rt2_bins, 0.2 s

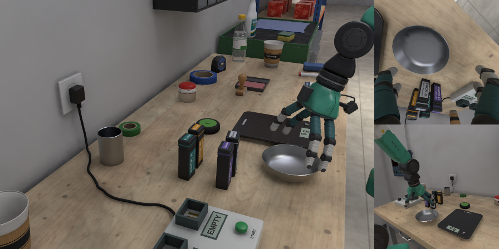R 356 -151 89, 34 -6 -94, 19 98 0, 126, tips 18 -83 141, 18 83 141, -18 83 141, -18 -83 141. Camera 851 391 484, -35 -82 -44, -92 38 1

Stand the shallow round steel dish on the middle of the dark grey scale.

0 117 113 128 130 127 140 0 128 132 129 128 123 130 128 123 130 128 133 130
